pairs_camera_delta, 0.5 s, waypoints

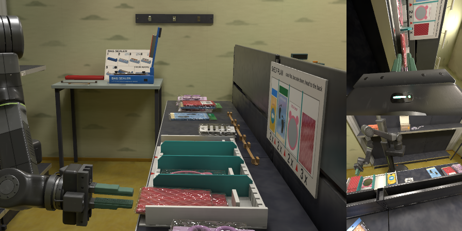R -91 162 746, 100 7 0, 7 -97 -22, 14. Base. Camera 342, 0 -98 -22

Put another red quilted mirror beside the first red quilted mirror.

position x=-1 y=-14 z=+0 rotation rx=-0.1 ry=-0.2 rz=+3.5 | base forward=+0 left=+0 turn_left=+0.0
